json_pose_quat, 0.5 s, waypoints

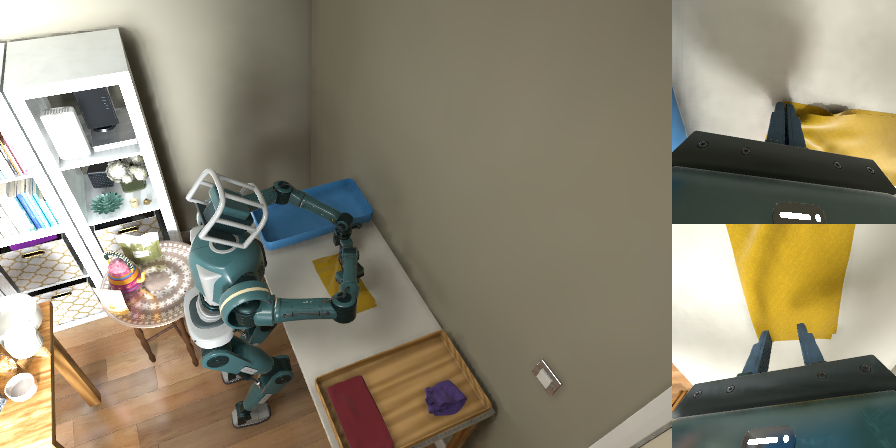R 484 -88 845, 2 -9 -100, 98 22 0, 36. L 552 157 780, 0 -1 -100, 2 -100 1, 2. Base. Camera -38 -1085 2451, 27 62 -73, 93 -36 4
{"right": {"position": [0.484, -0.088, 0.845], "rotation": [0.038, 0.623, 0.780, -0.030], "gripper": 0.036}, "left": {"position": [0.552, 0.157, 0.780], "rotation": [0.003, 1.000, 0.011, 0.000], "gripper": 0.002}, "base": [0.000, 0.000, 0.000]}

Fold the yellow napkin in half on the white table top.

{"right": {"position": [0.521, -0.108, 0.839], "rotation": [0.021, 0.756, 0.654, -0.021], "gripper": 0.033}, "left": {"position": [0.552, 0.157, 0.779], "rotation": [0.002, 1.000, 0.011, 0.000], "gripper": 0.000}}
